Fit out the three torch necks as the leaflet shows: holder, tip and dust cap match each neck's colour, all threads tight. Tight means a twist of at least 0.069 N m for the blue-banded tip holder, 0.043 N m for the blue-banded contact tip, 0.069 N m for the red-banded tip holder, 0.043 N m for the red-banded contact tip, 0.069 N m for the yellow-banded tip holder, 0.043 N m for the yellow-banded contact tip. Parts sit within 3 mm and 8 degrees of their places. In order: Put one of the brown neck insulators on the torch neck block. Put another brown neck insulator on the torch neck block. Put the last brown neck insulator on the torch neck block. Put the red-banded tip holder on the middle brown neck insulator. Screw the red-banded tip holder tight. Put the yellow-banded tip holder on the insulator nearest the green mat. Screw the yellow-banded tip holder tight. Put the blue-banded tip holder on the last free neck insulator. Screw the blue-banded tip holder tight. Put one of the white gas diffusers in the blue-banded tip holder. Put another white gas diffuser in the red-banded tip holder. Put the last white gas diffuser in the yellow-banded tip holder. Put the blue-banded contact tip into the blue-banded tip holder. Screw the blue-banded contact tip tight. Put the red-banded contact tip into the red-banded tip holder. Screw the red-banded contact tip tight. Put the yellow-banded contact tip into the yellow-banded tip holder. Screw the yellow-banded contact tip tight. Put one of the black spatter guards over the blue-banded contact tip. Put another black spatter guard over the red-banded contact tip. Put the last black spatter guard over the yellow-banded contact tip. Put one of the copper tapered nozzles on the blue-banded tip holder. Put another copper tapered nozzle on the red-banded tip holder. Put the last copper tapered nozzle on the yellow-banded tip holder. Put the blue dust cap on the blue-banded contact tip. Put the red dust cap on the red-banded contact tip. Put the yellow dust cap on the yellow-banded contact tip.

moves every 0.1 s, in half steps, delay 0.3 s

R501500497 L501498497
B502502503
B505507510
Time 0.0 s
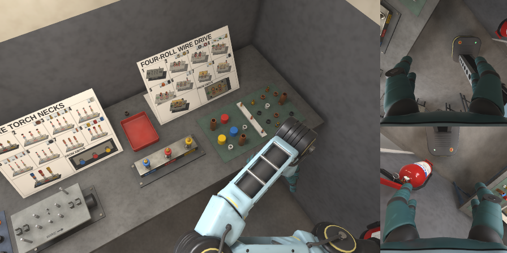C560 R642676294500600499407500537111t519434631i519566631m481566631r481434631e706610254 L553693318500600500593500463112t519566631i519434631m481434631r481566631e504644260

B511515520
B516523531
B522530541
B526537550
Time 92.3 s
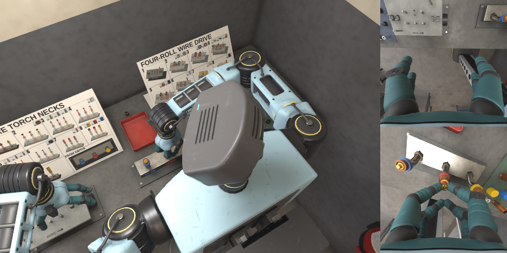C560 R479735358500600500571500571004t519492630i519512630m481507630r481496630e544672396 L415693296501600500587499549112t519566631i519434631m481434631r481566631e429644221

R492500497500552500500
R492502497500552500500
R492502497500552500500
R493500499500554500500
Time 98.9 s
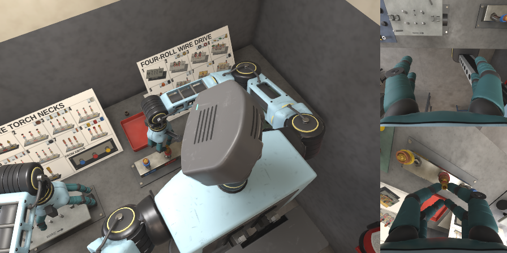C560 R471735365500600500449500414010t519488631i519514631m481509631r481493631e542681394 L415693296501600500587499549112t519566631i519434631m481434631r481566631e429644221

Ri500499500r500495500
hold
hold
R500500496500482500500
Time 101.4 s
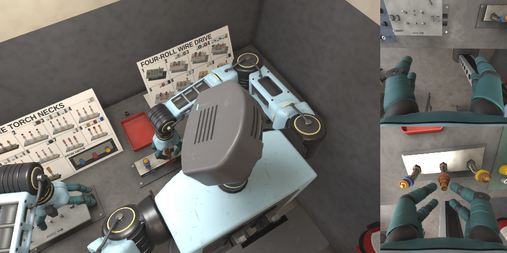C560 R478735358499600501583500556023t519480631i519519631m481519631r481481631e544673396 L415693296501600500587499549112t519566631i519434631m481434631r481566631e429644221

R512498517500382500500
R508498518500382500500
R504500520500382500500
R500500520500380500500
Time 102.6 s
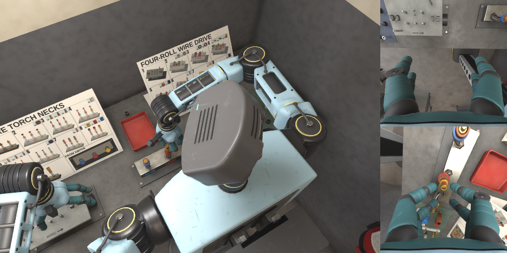C560 R479735366500600500416500554023t519480631i519519631m481519631r481481631e547668398 L415693296501600500587499549112t519566631i519434631m481434631r481566631e429644221

R495498502500450500500
R498498501
hold
hold
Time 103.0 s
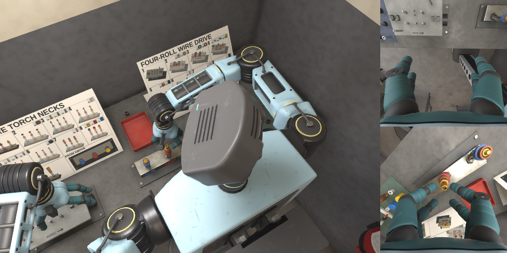C560 R476736367501600500400501500023t519480631i519519631m481519631r481481631e545668397 L415693296501600500587499549112t519566631i519434631m481434631r481566631e429644221

hold
R503500497
Rt500504500i500496500m500496500r500505500
hold
Rt500504500m500496500
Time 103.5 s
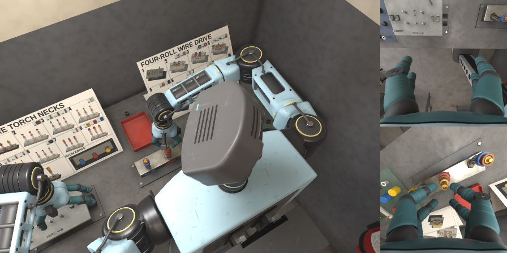C560 R476735367501600500400501496023t519480631i519519631m481519631r481481631e545668397 L415693296501600500587499549112t519566631i519434631m481434631r481566631e429644221

Rt500504500i500496500m500496500r500505500
R502498499t500504500i500496500m500496500r500505500
Rt500504500i500496500m500496500r500505500
Rt500504500i500496500m500496500r500505500
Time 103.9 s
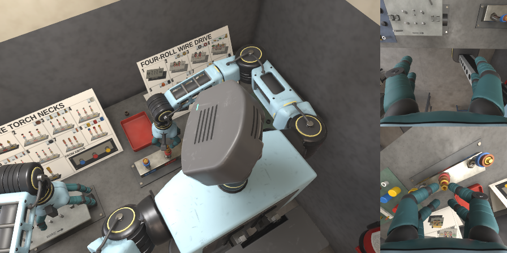C560 R476735367501600500400501496014t519485631i519515631m481515631r481486631e545668397 L415693296501600500587499549112t519566631i519434631m481434631r481566631e429644221

Rt500504500i500501500m500496500r500505500
Rt500499500m500496500r500505500
Rt500499500m500496500r500505500
Rm500496500r500503500
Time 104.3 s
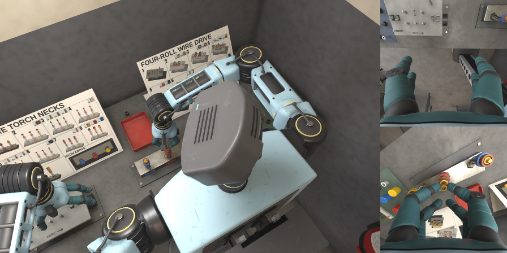C560 R476735367501600500400501496008t519489631i519513631m481511631r481491631e545668397 L415693296501600500587499549112t519566631i519434631m481434631r481566631e429644221

Rm500496500
Rt500504498i500494498m500495497r500506497
Rt500508497i500488496m500489495r500512494
Rt500511495i500483493m500484491r500517490
Rm500485492r500516491
hold
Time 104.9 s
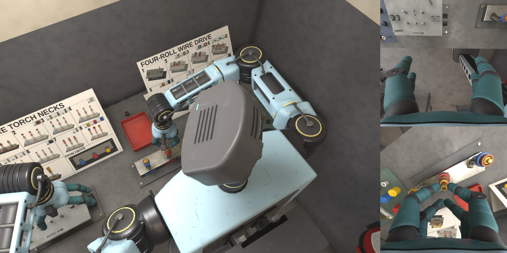C560 R476735367501600500400501496008t519489631i519513631m481507631r481495631e545668397 L415693296501600500587499549112t519566631i519434631m481434631r481566631e429644221

Ri500486494r500515492
hold
R505498498500512500500
R511498495500536500500
R515498495500560500500
R517498495500576500500
R516498493500580500500
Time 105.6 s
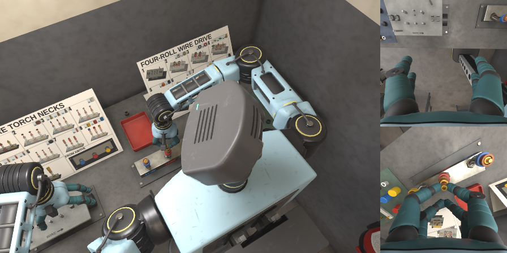C560 R476735367501600500400501502005t518490630i519512630m481507630r481496630e545668397 L415693296501600500587499549112t519566631i519434631m481434631r481566631e429644221

R516498491500582500500
R513498490500580500500
R512500488500582500500
R511500486500580500500
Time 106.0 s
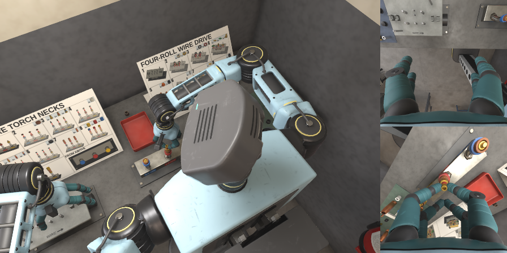C560 R478735366501600500408501538005t518491630i519512630m481507630r481496630e547668398 L415693296501600500587499549112t519566631i519434631m481434631r481566631e429644221

R511500484501582502500
R509500485501582502500
R508498483501582502500
R506498484500580500500
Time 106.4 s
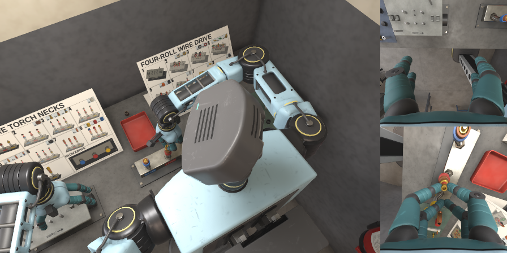C560 R479736365501600500434500575005t518491630i519512630m481507630r481496630e547669398 L415693296501600500587499549112t519566631i519434631m481434631r481566631e429644221

R504498483500580500500
R502500484498580501500
R500498485498582501500t500508497i500485493
R497498484500582500500
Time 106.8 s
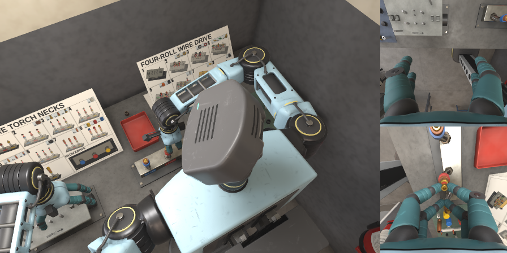C560 R480735363500600500474500596005t518491630i519512631m481507630r481496630e547670398 L415693296501600500587499549112t519566631i519434631m481434631r481566631e429644221

R495498485500582500500
R495500485501580502500
R494498485501580502500e489502496
R494498487501580502500
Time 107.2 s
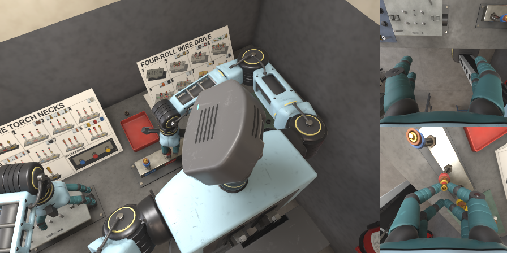C560 R480735360500600500519500598005t518491630i519512631m481507630r481496630e546672397 L415693296501600500587500549112t519566631i519434631m481434631r481566631e429644221

R493498488500582500500
R491498489500582500500
R489498490500582500500
R490498491501580502500
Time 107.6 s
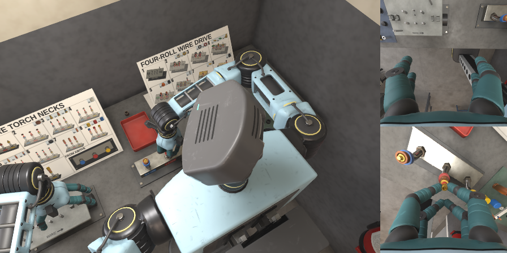C560 R479735359500600500560500580005t518491630i519512631m481507630r481496630e545672396 L415693296501600500587499549112t519566631i519434631m481434631r481566631e429644221

R488498492501580502500t501507497i499484492
R487498495501580502500
R488498497500582500500
R487498499500582500500
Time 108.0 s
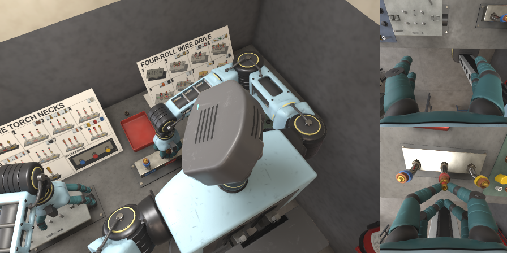C560 R477735357500600500589500545005t518491630i519512631m481507630r481496630e543674395 L415693296501600500587499549112t519566631i519434631m481434631r481566631e429644221

R487498499501582502500
R487498501501580502500
R489498505501580502500
R490498507500580500500
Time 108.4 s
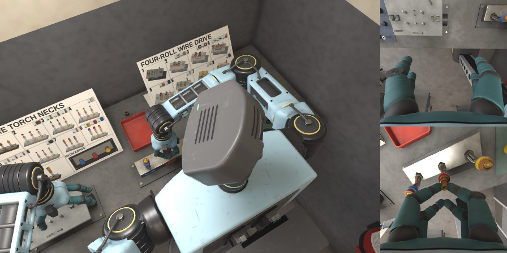C560 R475736357500600500600500501005t519491630i519512630m481507630r481496630e541675394 L415693296501600500587499549112t519566631i519434631m481434631r481566631e429644221

R491498508502582499500
R491498510502582499500
R491498510502582499500
R494498511501580502500
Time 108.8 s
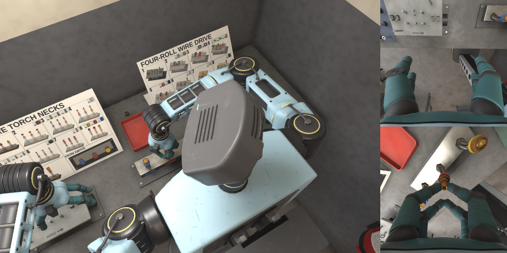C560 R473736358500600500591500458005t519491630i519512630m481507630r481496630e540677394 L415693296501600500587499549112t519566631i519434631m481434631r481566631e429644221

R494498511501580502500
R497498512501580502500
R499498512500582500500
R501498513500582500500
